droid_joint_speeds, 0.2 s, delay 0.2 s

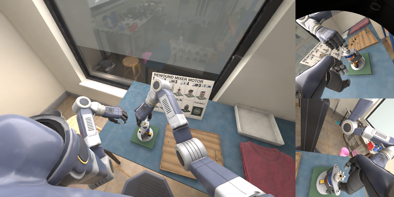R joints -36 49 -4 52 41 -110 -97, 379 147 186, 0 0 -100, -84 55 0, 26, tips 15 18 124, 15 75 125, 6 43 74, -10 40 66, -21 40 59. L joints 48 7 -2 99 52 -114 -89, 350 286 154, 10 -18 -98, -46 87 -21, 19, tips 15 -30 125, 21 -64 125, 4 -65 126, -12 -65 122, -28 -67 109. Torso joints 709. Base. Camera 105 28 765, 60 22 -77, 34 -94 0

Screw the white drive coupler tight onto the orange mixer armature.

[-0.01, 0.15, -0.10, -0.23, 0.02, -0.11, -0.32, 0.73, 0.000, 0.000, 0.000, 0.000, 0.000, 0.000, 0.000, 0.000, 0.000, 0.000, 0.000, 0.000, 0.000, 0.000, 0.000, 0.00, 0.00, 0.00, 0.00, 0.00, 0.00, 0.00, 0.80, 0.000, 0.000, 0.000, 0.000, 0.000, 0.000, 0.000, 0.000, 0.000, 0.000, 0.000, 0.000, 0.000, 0.000, 0.000, 0.000, 0.000, 0.000, 0.00]
